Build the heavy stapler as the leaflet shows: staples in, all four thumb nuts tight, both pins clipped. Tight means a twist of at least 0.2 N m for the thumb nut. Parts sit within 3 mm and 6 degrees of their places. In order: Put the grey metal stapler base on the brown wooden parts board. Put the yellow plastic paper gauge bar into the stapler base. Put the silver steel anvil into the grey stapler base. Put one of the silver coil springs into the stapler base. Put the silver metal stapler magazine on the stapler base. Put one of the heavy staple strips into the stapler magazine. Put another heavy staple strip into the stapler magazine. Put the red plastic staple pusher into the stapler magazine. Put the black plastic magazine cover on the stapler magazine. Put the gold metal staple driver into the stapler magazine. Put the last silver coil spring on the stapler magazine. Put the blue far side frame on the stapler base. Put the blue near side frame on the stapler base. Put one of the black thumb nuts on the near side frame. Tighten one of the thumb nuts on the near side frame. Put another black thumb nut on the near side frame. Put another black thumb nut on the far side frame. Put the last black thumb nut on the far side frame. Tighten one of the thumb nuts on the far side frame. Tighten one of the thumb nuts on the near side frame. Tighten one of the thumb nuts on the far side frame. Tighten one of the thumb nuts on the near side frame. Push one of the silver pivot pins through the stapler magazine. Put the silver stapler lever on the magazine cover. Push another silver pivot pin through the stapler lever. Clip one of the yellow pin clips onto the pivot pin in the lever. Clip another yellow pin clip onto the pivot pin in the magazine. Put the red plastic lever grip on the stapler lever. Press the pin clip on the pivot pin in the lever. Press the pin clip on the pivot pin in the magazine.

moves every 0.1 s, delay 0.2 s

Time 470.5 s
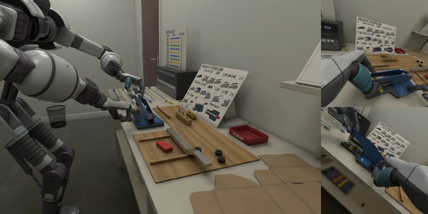C517 R462588468518598511585479549000t545596617i538632651m507550580e390488355 L470568537521571433405500470017t521468653i523416655m509446593e393517673

R491500501i503501500
R491500502i503502499
R491500504i502503499
R492501505i499504499
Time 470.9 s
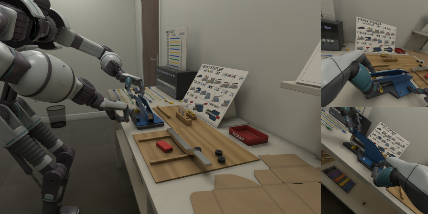C517 R458589468518598511585479549000t545596617i541632651m507550580e389488354 L470568537521571433405500470017t521468653i523416655m509446593e393517673

R494501507
R497501507
R500500508
R501500509i500501499
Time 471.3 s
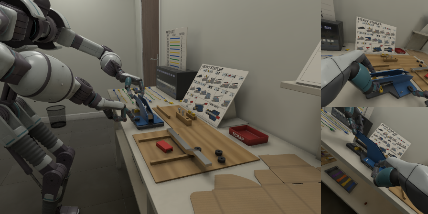C517 R456589471518598511584479549000t545596617i540635650m507550580e389488354 L470568537521571433405500470017t521468653i523416655m509446593e393517673

R503499509
R504500508
R506500507i501506498
R507500506i501507497
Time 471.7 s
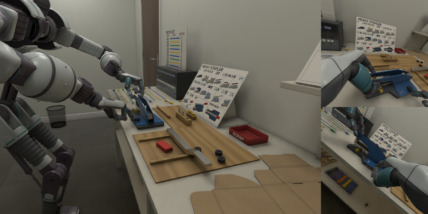C517 R456589474518598511584479549000t545596617i539631651m507550580e392490355 L470568537521571433405500470017t521468653i523416655m509446593e393517673

R508500505i500507497
R508499503i500507497
R506499502i499506498
R504499500
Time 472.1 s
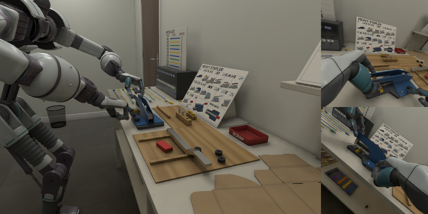C517 R458589476518598511584479550000t545596617i541635650m507550580e395491357 L470568537521571433405500470017t521468653i523416655m509446593e393517673

Ri498504499
Ri497503499
hold
hold
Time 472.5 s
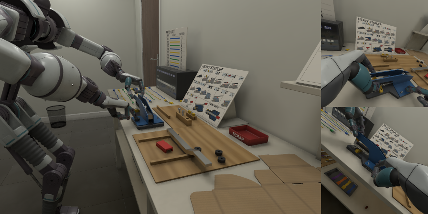C517 R459589476517598511584480550000t545596617i542638649m507550580e396491357 L470568537521571433405500470017t521468653i523416655m509446593e393517673

R505500499i497502500
R507500500i497501500
R509500499i496501500e506498502
R509500498i496501499
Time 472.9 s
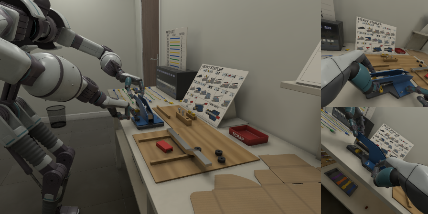C517 R459589477517598511584479551000t545596617i541638649m507550580e397491357 L470568537521571433405500470017t521468653i523416655m509446593e393517673

R510500497i496501500
R509500495i496499500
R507500494i496497501
R506501493i497497501
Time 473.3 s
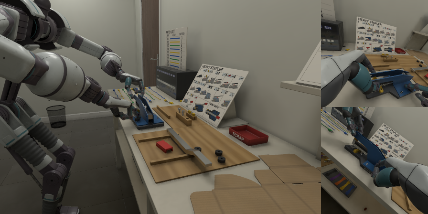C517 R462589477518598511584479551000t545596617i540641648m507550580e398491358 L470568538521571433405500470017t521468653i523416655m509446593e393517673

R505501492i497495502
R504500491
R502500490i498493503
R500501490i499493503
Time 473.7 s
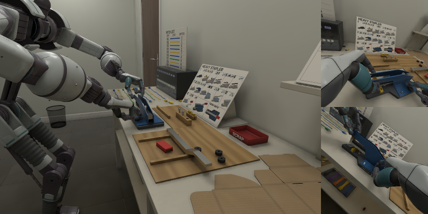C517 R465589474518598511584479550000t545596617i539641648m507550580e398490357 L470568537521571433405500470017t521468653i523416655m509446593e393517673

R498501491i500492503
R497501492i500492503
R495501494i501492503
R494501495i502492503
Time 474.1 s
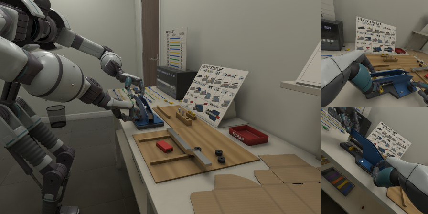C517 R465589471518598511584479549000t545596617i538639649m507550580e395489356 L470568537521571433405500470017t521468653i523416655m509446593e393517673

R494500495
R493500496i503494502
R493500497i503497501
R493500498
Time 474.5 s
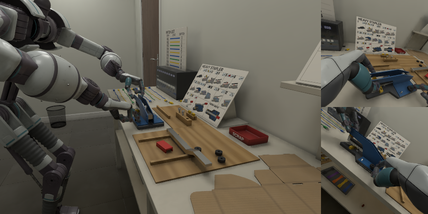C517 R463589469518598511585479549000t545596617i538633651m507550580e392488355 L470568537521571433405500470017t521468653i523416655m509446593e393517673

R492500499i503500500
R491500500
R491500501
R492500503i503502499
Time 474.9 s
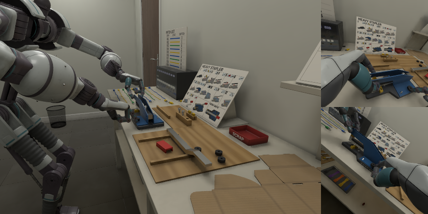C517 R460589468518598511585479549000t545596617i539631651m507550580e389488354 L470568537521571433405500470017t521468653i523416655m509446593e393517673

R493500504i501503498
R494500505i499504498
R495500506
R496500508
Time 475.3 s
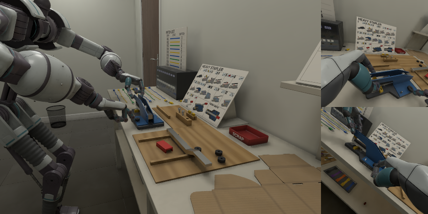C517 R457589469518598511584479549000t545596617i542633650m507550580e388488354 L470568537521571433405500470017t521468653i523416655m509446593e393517673

R498500509
R501500509
R503500508i500501500
R505501508i501504499
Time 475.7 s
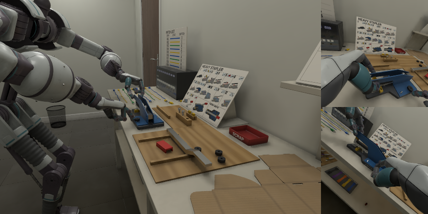C517 R455589472518598511584479549000t545596617i539633650m507550580e390489355 L470568537521571433405500470017t521468653i523416655m509446593e393517673

R506501506i501505499
R507502505
R507501504i499506498
R507501503
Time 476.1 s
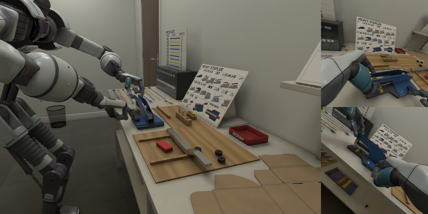C517 R457589475518598511584479550000t545596617i541634651m507550580e394491356 L470568537521571433405500470017t521468653i523416655m509446593e393517673

R506500502
R504500500i498505498
R502500499
hold
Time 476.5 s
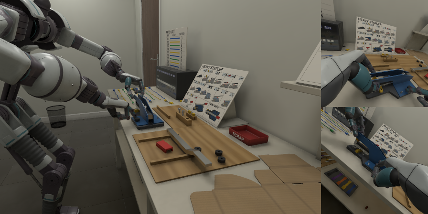C517 R459589477518598511584479550000t545596617i541636650m507550580e396491357 L470568537521571433405500470017t521468653i523416655m509446593e393517673

Ri497503499
hold
Ri497502499
R503500499
R506500500
R508499500i497502499e506498503
R509499499
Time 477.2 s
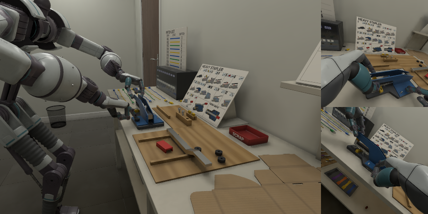C517 R459589477518598511584479551000t545596617i541637649m507550580e397492357 L470568537521571433405500470017t521468653i523416655m509446593e393517673

R510499498i496501500
R509501496
R508500495i497499501
R506500493i497497501
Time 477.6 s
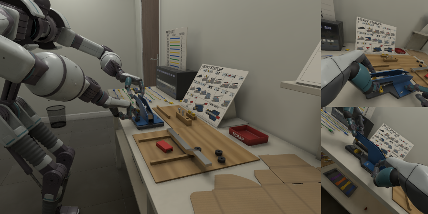C517 R462589477518598511584479551000t545596617i540639648m507550580e399491358 L470568537521571433405500470017t521468653i523416655m509446593e393517673

R505501492i498496501
R504501491i498496502
R503501491i498494502
R501501490
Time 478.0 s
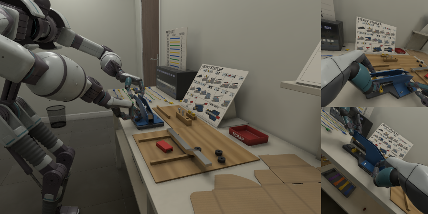C517 R464589475518598511584479550000t545596617i539640648m507550580e398490358 L470568537521571433405500470017t521468653i523416655m509446593e393517673

R499501490i499493503
R497501491i500493503
R496501493i501492503
R494501494i501491503
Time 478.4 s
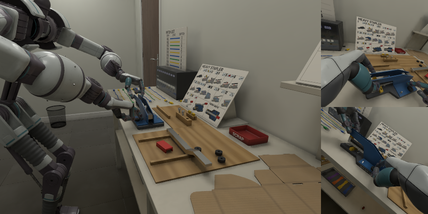C517 R465589472518598511584479550000t545596617i538640648m507550580e395489357 L470568537521571433405500470017t521468653i523416655m509446593e393517673

R494500495i502491503
R493500495
R493500496i503495502
R492501497i503497501
